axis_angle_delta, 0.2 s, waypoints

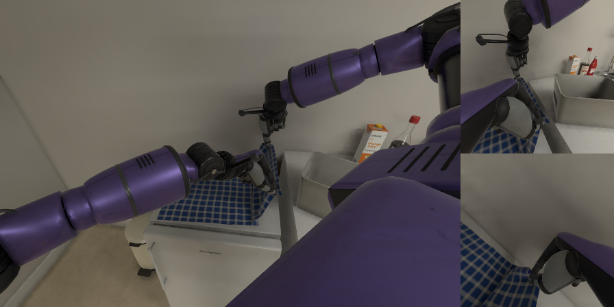R 715 -772 168, -7 -12 -99, 75 -66 3, 0, tips 27 68 217, 29 93 218, 11 79 110, -17 75 98, -38 73 89. L 465 -540 167, -46 -42 -79, -63 77 -4, 0, tips 28 -76 214, 28 -101 219, 12 -79 109, -18 -75 98, -39 -73 89. Head -38 34. Camera 112 -56 726, 65 -51 -57, -61 -79 1

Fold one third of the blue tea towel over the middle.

right position: 0.1 0.1 0.1; rotation: -0.59 0.78 -0.19 0.8; thumb: 0.2 2.8 -1.1; index: 0.5 -2.4 -1.1; middle: 0.0 0.0 0.0; ring: 0.0 0.1 0.0; little: 0.1 0.0 0.1
left position: 0.2 0.2 0.1; rotation: -0.81 0.17 0.56 0.4; thumb: 0.2 -1.9 -0.8; index: 0.5 3.0 -1.2; middle: 0.0 0.0 0.0; ring: -0.1 0.0 0.0; little: 0.1 0.0 0.0
head: 0.0 -0.2
